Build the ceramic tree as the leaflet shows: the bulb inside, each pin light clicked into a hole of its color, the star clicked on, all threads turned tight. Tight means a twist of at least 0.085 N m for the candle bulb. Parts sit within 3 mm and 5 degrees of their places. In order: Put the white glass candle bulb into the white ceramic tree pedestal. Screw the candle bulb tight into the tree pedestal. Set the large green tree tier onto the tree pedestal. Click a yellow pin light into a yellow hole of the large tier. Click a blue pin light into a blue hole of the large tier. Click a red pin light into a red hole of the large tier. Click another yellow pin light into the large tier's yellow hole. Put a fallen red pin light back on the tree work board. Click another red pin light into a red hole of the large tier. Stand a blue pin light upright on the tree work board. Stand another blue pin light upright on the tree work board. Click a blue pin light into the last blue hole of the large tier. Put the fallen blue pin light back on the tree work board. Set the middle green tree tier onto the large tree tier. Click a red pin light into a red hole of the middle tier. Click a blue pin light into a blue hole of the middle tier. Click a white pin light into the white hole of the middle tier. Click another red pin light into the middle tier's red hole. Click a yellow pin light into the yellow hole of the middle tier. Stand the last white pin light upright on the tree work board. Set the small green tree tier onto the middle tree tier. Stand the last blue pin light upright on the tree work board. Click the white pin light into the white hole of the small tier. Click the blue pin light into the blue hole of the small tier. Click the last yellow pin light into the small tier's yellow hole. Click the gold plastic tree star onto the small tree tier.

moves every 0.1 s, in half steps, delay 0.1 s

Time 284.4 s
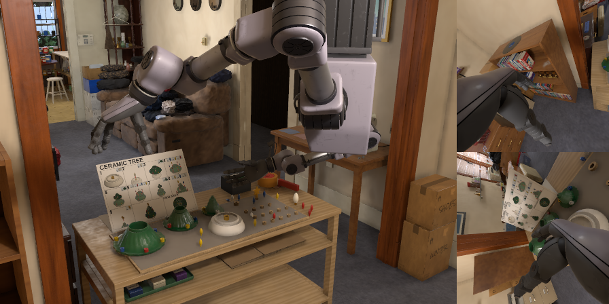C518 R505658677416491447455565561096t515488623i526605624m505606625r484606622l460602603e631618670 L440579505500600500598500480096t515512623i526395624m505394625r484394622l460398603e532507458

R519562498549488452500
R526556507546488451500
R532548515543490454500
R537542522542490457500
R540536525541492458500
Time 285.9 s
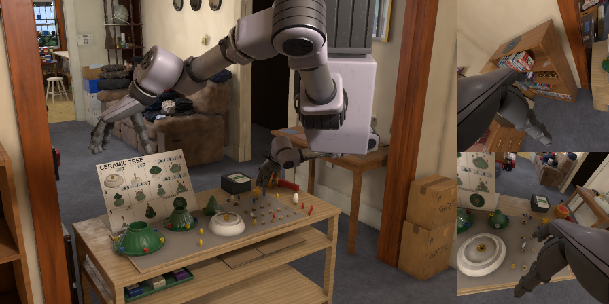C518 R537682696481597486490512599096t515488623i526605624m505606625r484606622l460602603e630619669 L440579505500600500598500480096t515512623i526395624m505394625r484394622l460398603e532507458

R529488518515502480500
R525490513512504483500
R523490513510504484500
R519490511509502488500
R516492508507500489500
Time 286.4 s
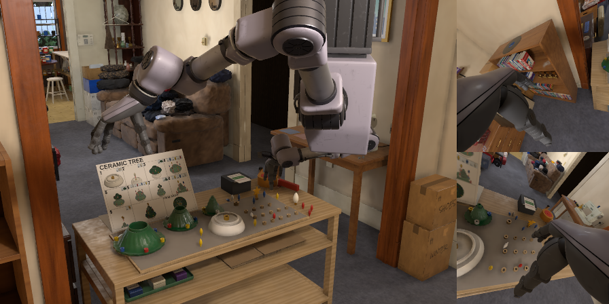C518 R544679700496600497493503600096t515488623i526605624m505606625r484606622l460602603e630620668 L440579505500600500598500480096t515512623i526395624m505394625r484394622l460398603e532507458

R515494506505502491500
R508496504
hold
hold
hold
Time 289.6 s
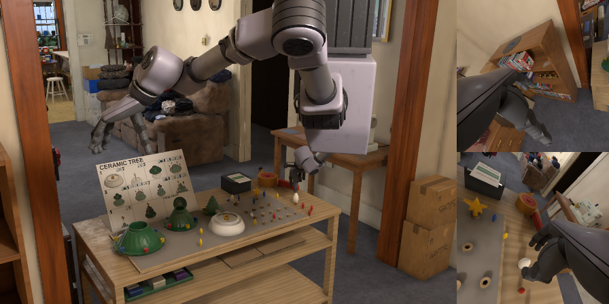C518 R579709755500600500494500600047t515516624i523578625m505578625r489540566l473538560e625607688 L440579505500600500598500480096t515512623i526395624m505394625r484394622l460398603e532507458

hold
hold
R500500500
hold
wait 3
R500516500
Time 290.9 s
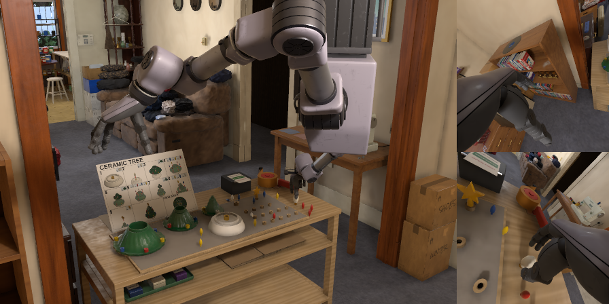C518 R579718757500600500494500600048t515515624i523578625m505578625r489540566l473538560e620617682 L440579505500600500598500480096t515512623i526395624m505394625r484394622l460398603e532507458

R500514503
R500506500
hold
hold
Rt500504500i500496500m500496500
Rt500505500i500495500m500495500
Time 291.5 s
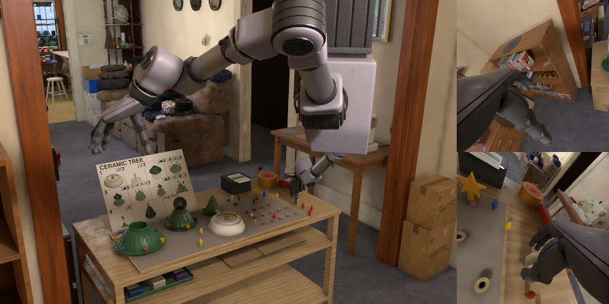C518 R579721756500600500494500600048t515515624i523578625m505578625r489540566l473538560e616620681 L440579505500600500598500480096t515512623i526395624m505394625r484394622l460398603e532507458

Rt500505500i500495500m500495500
Rt500504500i499495500m500495500
Rt500504500i499495500m500495500
Ri499495500m500495500
Rt500503500i499494500m500495500
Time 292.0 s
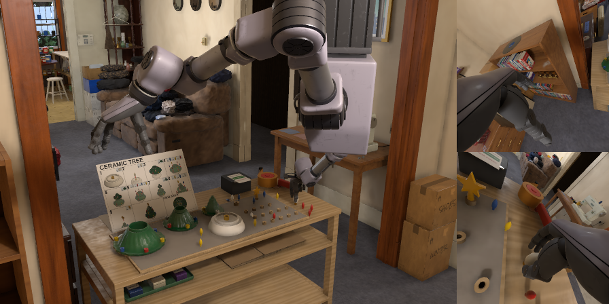C518 R579721756500600500494500600035t515521624i523571626m505571625r489540566l473538560e616620681 L440579505500600500598500480096t515512623i526395624m505394625r484394622l460398603e532507458

Rt500504500i499494500m500495500
Ri499494500m500495500
Rt500504500i499494500m500495500
Rt500504500i499494500m500495500
Rt500504500i499494500m500495500
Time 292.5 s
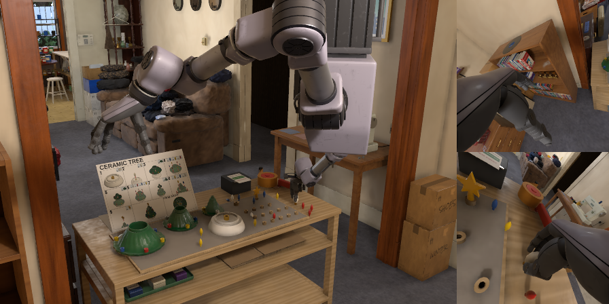C518 R579721757500600500494500600021t515526624i522561626m505563625r489540566l473538560e617620681 L440579505500600500598500480096t515512623i526395624m505394625r484394622l460398603e532507458

R500494500t500499500i499494500m500500499
R500482500i499493500
R500470500t500506499i500497499m500497499
R502464499t501514497i500496498m500493499r500500498l500500498
R502470499t501518495i500495496m500491497r500500497
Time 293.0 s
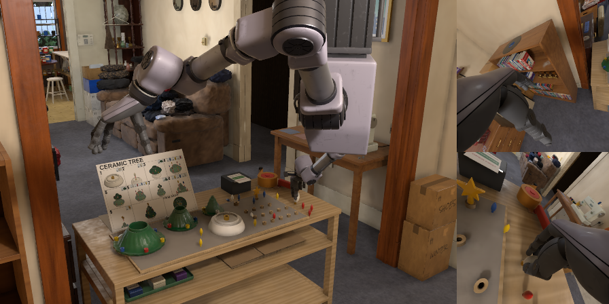C518 R579718757500600500494500600016t515526624i521554626m505562625r489540566l473538560e619617682 L440579505500600500598500480096t515512623i526395624m505394625r484394622l460398603e532507458

Rt501516495i499493497m500491497r500500497l500500497
Rt499496502i500499501m500501501r500500502l500500501
R500500500t499495504m500500503
Rt500496503m500500503
Rt500499501i501506501m500504501
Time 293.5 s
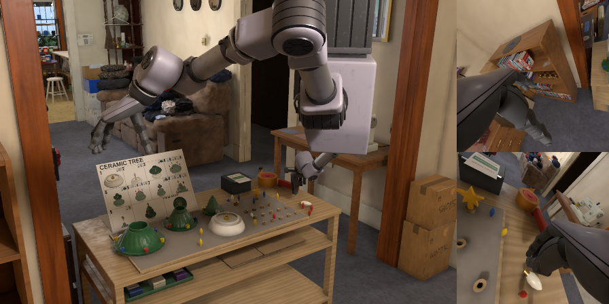C518 R579714756500600500494500600003t515535624i521551625m505554625r489540566l473538559e622613685 L440579505500600500598500480096t515512623i526395624m505394625r484394622l460398603e532507458

R503488510t500496500i501512501m500509500
R504476522t500492500i501514500m500512500
R506468531t500492500i501511500m500509500
R505472529m500505500
R503482520
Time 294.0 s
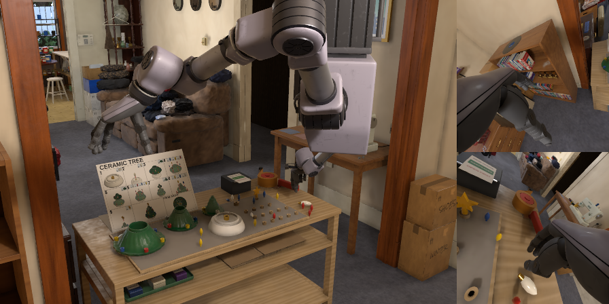C518 R580709761500600500494500600022t515528624i522565625m505565625r489540566l473538559e623607689 L440579505500600500598500480096t515512623i526395624m505394625r484394622l460398603e532507458

Rm500501500
hold
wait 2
Rt500499500i500502500
Rt500492502i501510502m500494496
Rt500478502i502523502m500481479
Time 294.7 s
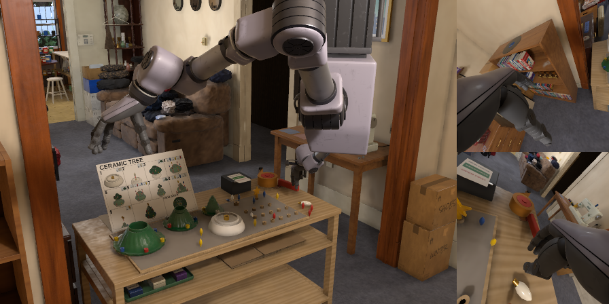C518 R581708763500600500494500600026t515526624i522568626m505567625r489540566l473538559e623607690 L440579505500600500598500480096t515512623i526395624m505394625r484394622l460398603e532507458

Rt500468500i503532500m500479463
Rt501469497i503528497m500486459
Rm500496473
Rm500498488
Rt500497499m500499494
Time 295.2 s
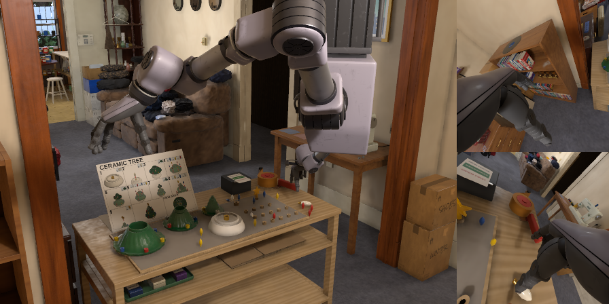C518 R581708763500600500494500600068t515491624i526603625m505545581r489540566l473538559e623607690 L440579505500600500598500480096t515512623i526395624m505394625r484394622l460398603e532507458

Rm500499496
R505496496498502501500t500502501i500497501
R514486489500506503500t499506501i499493501
R527490476499512506500t499509501i499490501
R542516462497520510500t500511501i499490500
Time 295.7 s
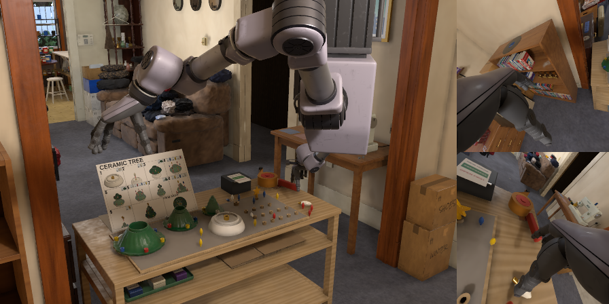C518 R582706761499600500497500600066t515491624i525599626m505543575r489540566l473538559e626602691 L440579505500600500598500480096t515512623i526395624m505394625r484394622l460398603e532507458

R551540452497526512500t500511501i499490500
R551546452498528514500i499490500
R544542463498526514500i499489500
R529536475499518508500t500501498i499489500
R514528486499510506500t500504499i499489500
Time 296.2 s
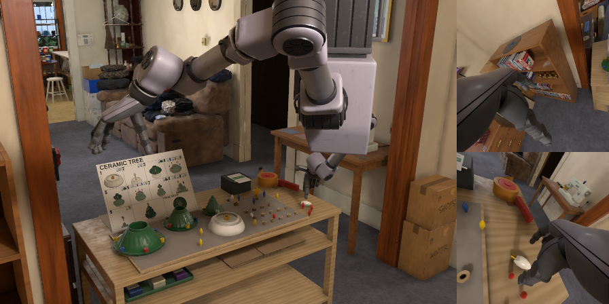C518 R594715751488599500519503598044t515504625i524583626m505543575r489540566l473538559e630609682 L440579505500600500598500480096t515512623i526395624m505394625r484394622l460398603e532507458

R505514493500504503500t500508500i500495500
Rt500510500i500496500
Rt500510500i500498500
R500500500t500508500
Rt500499499i500496499
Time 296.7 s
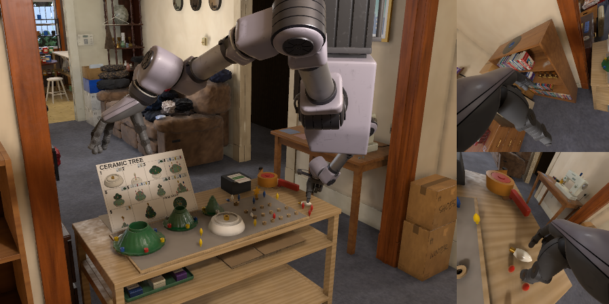C518 R595718749486599500522503598029t515515625i523574626m505543575r489540566l473538559e630610680 L440579505500600500598500480096t515512623i526395624m505394625r484394622l460398603e532507458

Rt500499500i500499500
Rt500501500
Rt500505500i500497500m500500499r500500499
Rt500501500i500501500
Rt500501500i500501500
Rt500501500
R498500504m500500501r500500501
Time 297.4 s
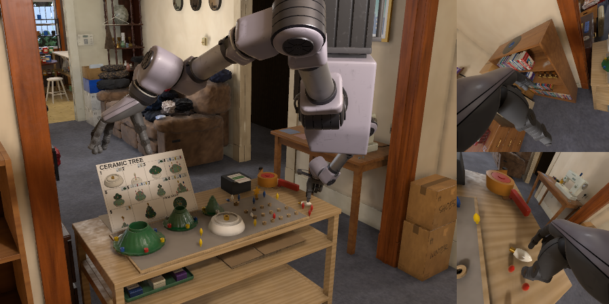C518 R595718749486599500522503598025t515518624i523572626m505543574r489540566l473538559e630610680 L440579505500600500598500480096t515512623i526395624m505394625r484394622l460398603e532507458

R494500515500498500500
R490506523
R490516520
R492528509
R495532504
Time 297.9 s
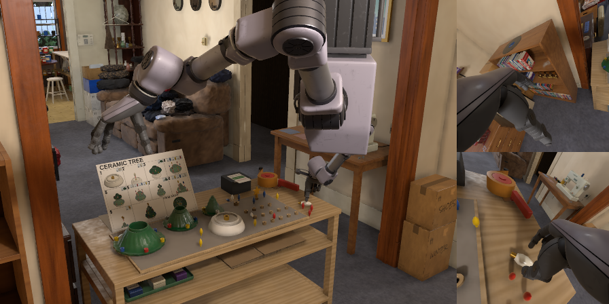C518 R593719753486599500521503598024t515519625i523573626m505543575r489540566l473538559e627613680 L440579505500600500598500480096t515512623i526395624m505394625r484394622l460398603e532507458

R497530502
R498524501
R500518500
R500510500
hold
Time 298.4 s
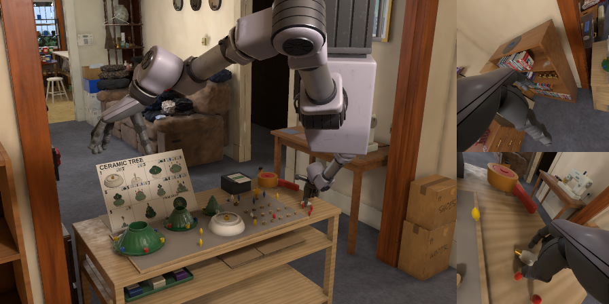C518 R593726753486599500521503598024t515519625i523573626m505543575r489540566l473538559e620621677 L440579505500600500598500480096t515512623i526395624m505394625r484394622l460398603e532507458

hold
hold
Rt500503500i500497500
R500500500500498500500t500505500i500495500
R502500499t500505500i500495500
Rt500505500i500494500
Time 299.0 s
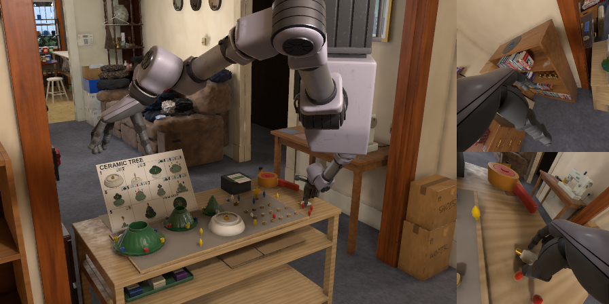C518 R593727753486599500520503598020t515522625i523570626m505543575r489540566l473538559e620621677 L440579505500600500598500480096t515512623i526395624m505394625r484394622l460398603e532507458

Rt500505500i500494500
Rt500505500i500494500
Rt500505500i500494500
Rt500502499i500497499
Rt500506498i499494497m500500498r500500498l500500499
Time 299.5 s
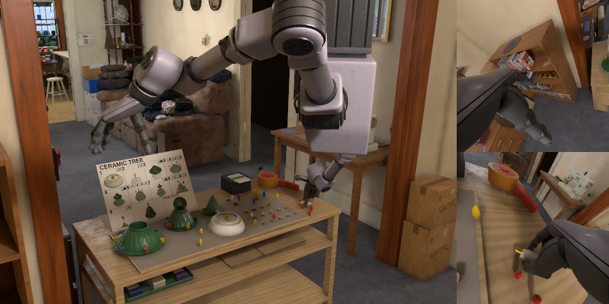C518 R593727753486599500520503598012t515527625i522563626m505543575r489540566l473538559e620621677 L440579505500600500598500480096t515512623i526395624m505394625r484394622l460398603e532507458

Rt501510497i499490496m500500497r500500497l500500497
R500498500t501512497i499489496
R500492500t502511497m500500497r500500497
R500484500i499490497m500500497r500500497l500500498
R501478502m500500497l500500498
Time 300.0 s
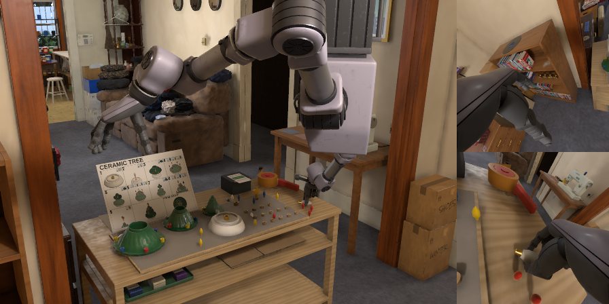C518 R593726753486599500520503598010t514528624i522562625m505544571r489540563l473538556e620621677 L440579505500600500598500480096t515512623i526395624m505394625r484394622l460398603e532507458

R501476502t503510498m500500497r500500497l500500498
R503474500m500500497l500501498
R503478500
R501486502m500500497r500501497l500501498
hold
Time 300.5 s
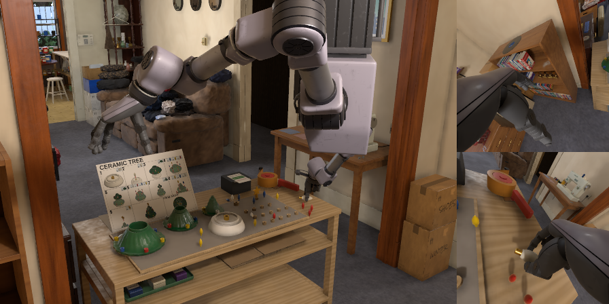C518 R593720754486599500520503598010t514528624i522562625m505544567r489540559l473539553e626614680 L440579505500600500598500480096t515512623i526395624m505394625r484394622l460398603e532507458

hold
Rm500501498r500501499l500501499
R492496496500498497500
R476484489500490490500
R455472475501482479500
R432468459501472469500
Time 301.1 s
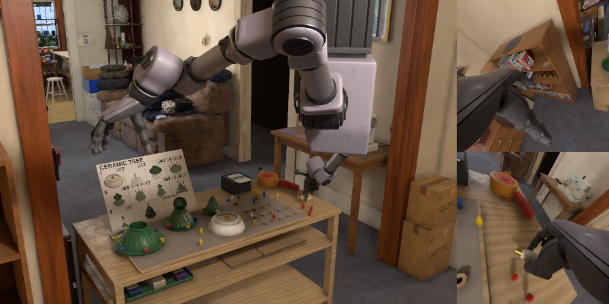C518 R591718752489599499517503598010t514528624i522562625m505545563r488542556l472540552e627613681 L440579505500600500598500480096t515512623i526395624m505394625r484394622l460398603e532507458

R413470444503464462500
R401472435507460457500
R396474432510458454500
R394474430514456456500
R394472430517456456500t503511497r500501499l500501499
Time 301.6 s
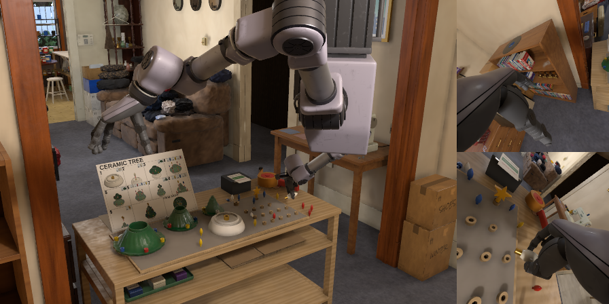C518 R571710739523597506486497599010t514528624i522562625m505545563r488542556l472540551e623618678 L440579505500600500598500480096t515512623i526395624m505394625r484394622l460398603e532507458

R399472429519456457500
R398472428525456457500
R402474427528456461500
R402476427530456464500
R402478427534454466500
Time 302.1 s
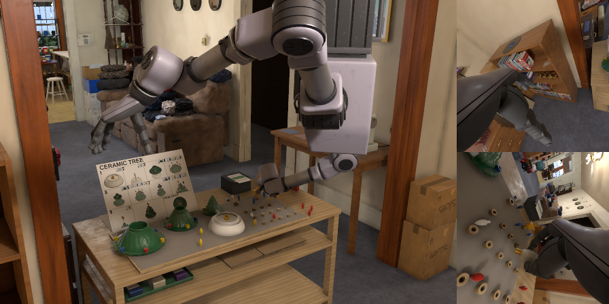C518 R543701720549576542444491582010t515528624i522563625m505545563r488543555l472541551e604640651 L440579505500600500598500480096t515512623i526395624m505394625r484394622l460398603e532507458

R401478425537454469500
R404478426537454473500
R404476430541454475500
R404476430542454479500
R405478434542456482500
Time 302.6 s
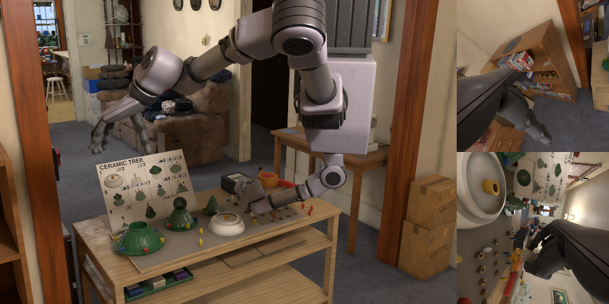C518 R521693705543546578416487553010t515528624i522563625m505545563r488543555l472541551e594645635 L440579505500600500598500480096t515512623i526395624m505394625r484394622l460398603e532507458

R417482440537460486500
R432486449531466491500
R448490460523474494500
R462494471516482498500
R482500486
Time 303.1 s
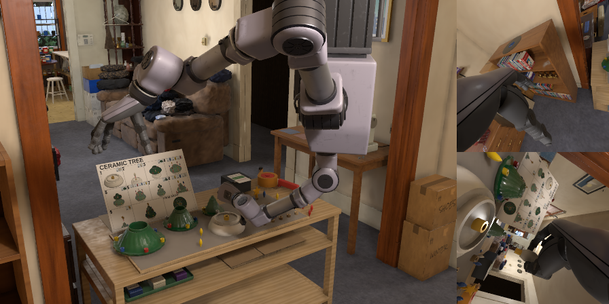C518 R499686691518512598403486519010t515528624i522563625m505545563r488543555l472541551e586646630 L440579505500600500598500480096t515512623i526395624m505394625r484394622l460398603e532507458

R495502497
R498502501499498498500
hold
hold
hold
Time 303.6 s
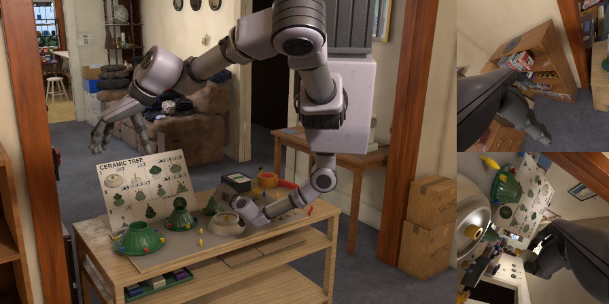C518 R498686690515511598402486516010t515528624i522563625m505545563r488543555l472541551e585646630 L440579505500600500598500480096t515512623i526395624m505394625r484394622l460398603e532507458

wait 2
R500520497
R502540496
R501556494
R501558494
R501552494
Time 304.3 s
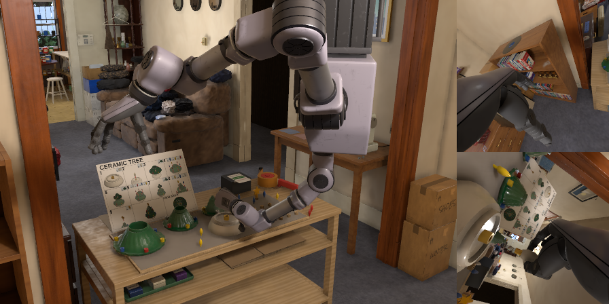C518 R498693689515511598402486516010t515528624i522563625m505545563r488543555l472541551e582646631 L440579505500600500598500480096t515512623i526395624m505394625r484394622l460398603e532507458

R502540496
R500522497
hold
R500502500498500501500
hold
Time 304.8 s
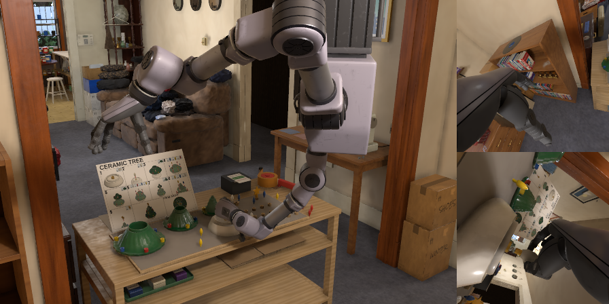C518 R498702688515511598402486516010t515528624i522563625m505545563r488543555l472541551e576646632 L440579505500600500598500480096t515512623i526395624m505394625r484394622l460398603e532507458

hold
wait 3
R502506499
R500512497
R499514498
R500512500t504510498i499489497
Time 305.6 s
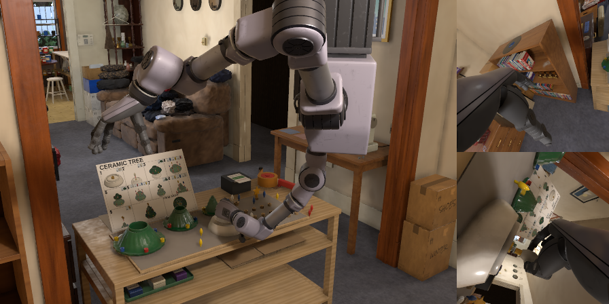C518 R498703688515511598402486516010t515528624i522563625m505545563r488543555l472541551e574646632 L440579505500600500598500480096t515512623i526395624m505394625r484394622l460398603e532507458

R500510500
R500510500
hold
hold
hold
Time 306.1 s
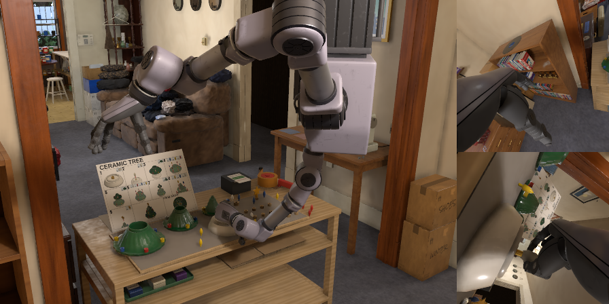C518 R498705688515511598402485516010t516529624i522562625m505545563r488543555l472541551e572645633 L440579505500600500598500480096t515512623i526395624m505394625r484394622l460398603e532507458

R503504498
R503506498t502511497i499489496
R502506499
hold
hold
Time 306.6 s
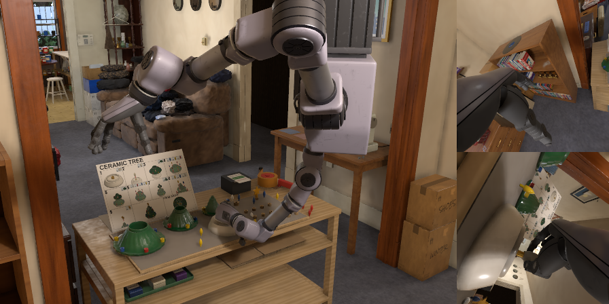C518 R498706688515511598402486516007t516531624i522560625m505545563r488543555l472541551e572645633 L440579505500600500598500480096t515512623i526395624m505394625r484394622l460398603e532507458

hold
Rt501505499i500496499
Rt500499500i500499500
Ri500501500
Rt500499500
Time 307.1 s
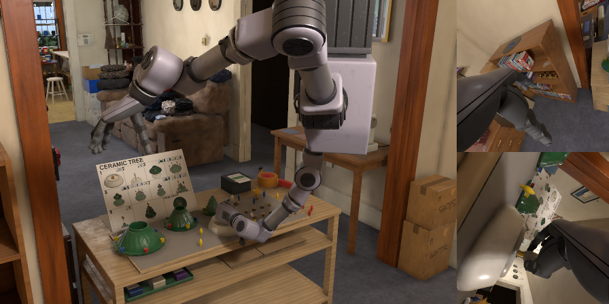C518 R498706688515511598402486516007t516530624i522560625m505545563r488543555l472541551e572645633 L440579505500600500598500480096t515512623i526395624m505394625r484394622l460398603e532507458

Ri500501500
Rt500499500i500501500
Rt500495500i500505500m500500501r500500501
Rt500490500i501511500m500499505r500498505l500498504
Rt500487500i501514500m500498507r500497506l501497505
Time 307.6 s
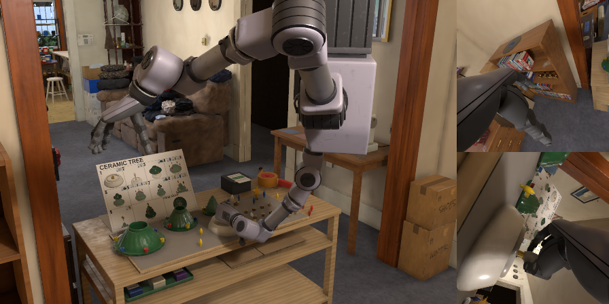C518 R498706688515511598402486516016t516525624i522566625m505544565r488542557l472540551e572645633 L440579505500600500598500480096t515512623i526395624m505394625r484394622l460398603e532507458

Rt500492500i501510500m500499507r500497507l500499505
Rm500500506r500499506l500499505
hold
R499500493l500499503
R498498481m500500501r500500501
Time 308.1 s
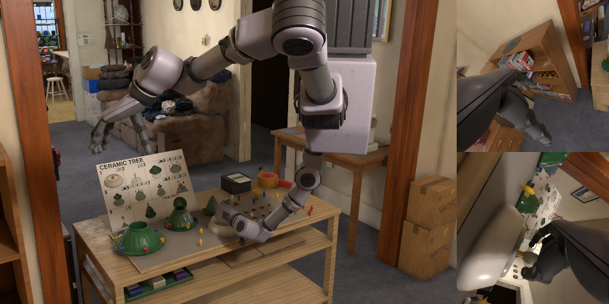C518 R498706687515511598402486516028t515517624i523576625m505543573r489540565l473538559e572645633 L440579505500600500598500480096t515512623i526395624m505394625r484394622l460398603e532507458

R497498470m500500501
R495498461
R496498465
hold
R500500497
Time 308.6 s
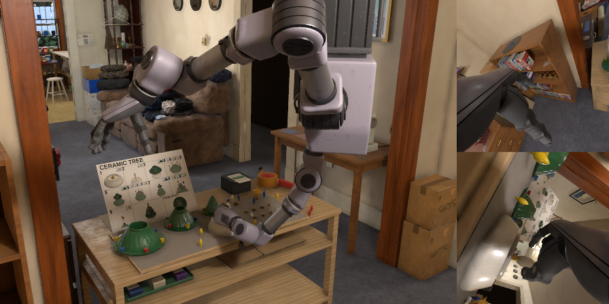C518 R497706680515511598402486516028t515517624i523576625m505543574r489540566l473538559e572645629 L440579505500600500598500480096t515512623i526395624m505394625r484394622l460398603e532507458

hold
hold
Rt500499501i500502501m500500501
Rt499493501i501509502m500501511
Rt499483502i502519502m500515535
Rt500476499i502522500m500537547
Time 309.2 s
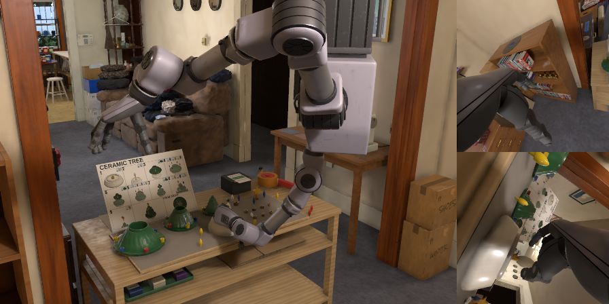C518 R497706680515511598402486516041t515509626i524586627m505544588r489540566l473538559e572645628 L440579505500600500598500480096t515512623i526395624m505394625r484394622l460398603e532507458

Rt501478497i502520497m500558538
Rm500543518
Rm500528502
Rm500512499
hold
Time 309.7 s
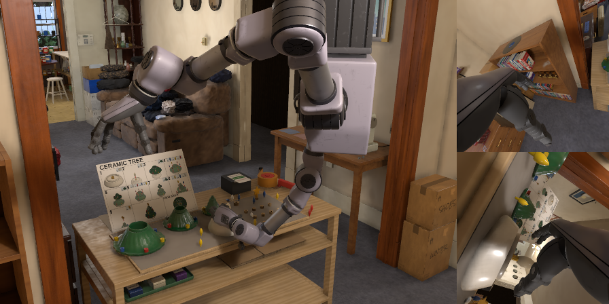C518 R497706680515511598402486516096t515488623i526605624m505603625r489540566l473538559e572645628 L440579505500600500598500480096t515512623i526395624m505394625r484394622l460398603e532507458

hold
hold
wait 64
R501478502493492501500t500505501i500496501m500499500
R502456503481480502500t500510502i499493501m500496500
R508446504470468501500t499513502i499490501m500492500
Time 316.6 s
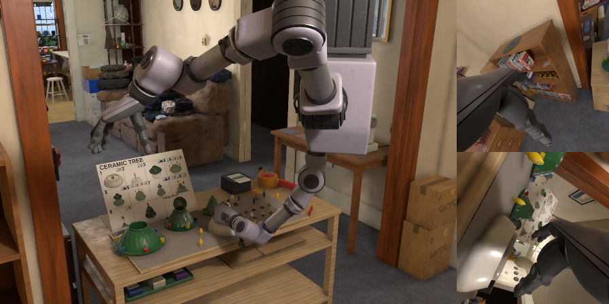C518 R497703680511515598402486513096t516490623i526603625m505606625r489540566l473538559e575646628 L440579505500600500598500480096t515512623i526395624m505394625r484394622l460398603e532507458

R505444503460458501500t499513501i499490500m500490500
R507444502456454496500t500512500i499490500m500489500
R507446502458456495500t500510500i499490500m500489500
R503456500469466496500t500509500i499490500m500489500
R501470502479476496500t500506500i499490500m500489500
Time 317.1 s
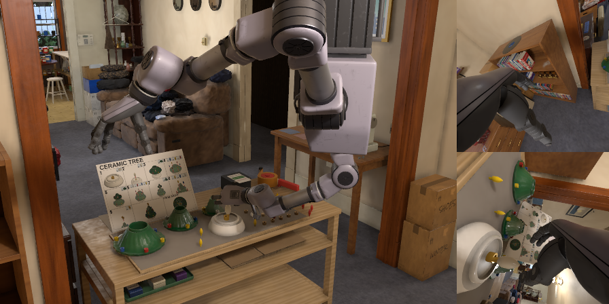C518 R498691680479548585402488483065t515508625i524587626m505590625r489540566l473538559e604643631 L440579505500600500598500479096t515512623i526395624m505394625r484394622l460398603e532507458

R502480503485482494500i500496500m500494500
R502480503486484495500t500503500i500496500m500495500
R504480505486488495500t500498500i500499500m500499500
R502480506486488495500t500503500i500497500m500498500
R501480504485484494500t500500499i500499500
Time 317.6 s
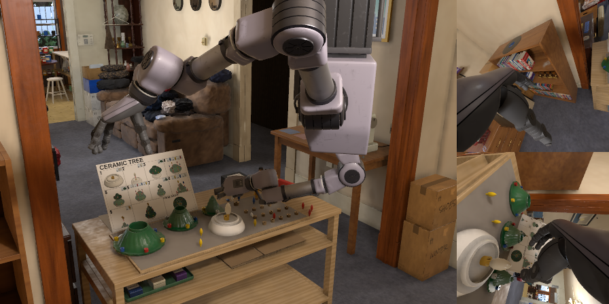C518 R498686681469561573405488470053t515513625i523579626m505581625r489540566l473538559e610641632 L440579505500600500598500480096t515512623i526395624m505394625r484394622l460398603e532507458

R501482504485482491500t500501500
R501480504484480490500t500506499i500497499m500496499r500500499l500500499
R501480504484480490500t500501500i500500499m500499500r500500501l500500501
R503478510480476488500i500501500m500499500
R503472520472468481500r500500501l500500501
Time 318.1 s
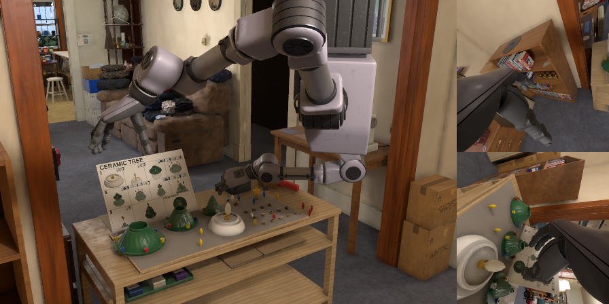C518 R498681681463572558411490455046t515517624i523577625m505578625r489540566l473538559e612640639 L440579505500600500598500480096t515512623i526395624m505394625r484394622l460398603e532507458

R505474532468460472500
R506494536467456468500
R506518536467454465500
R503536530470456462500
R499542521475456461500
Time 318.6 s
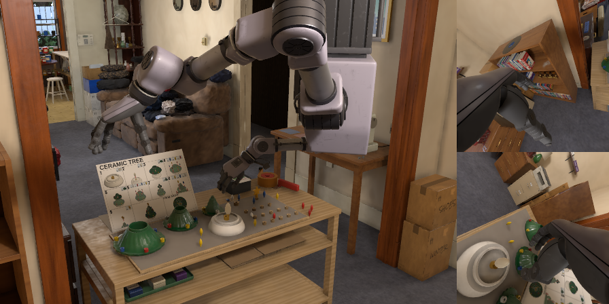C518 R500681688470592523432496427049t515515624i523579625m505579625r489540566l473538560e610624681 L440579505500600500598500480096t515512623i526395624m505394625r484394622l460398603e532507458

R496544511476456460500
R495544507480458462500
R494544505486466466500
R497538502492476473500
R498522501496488485500
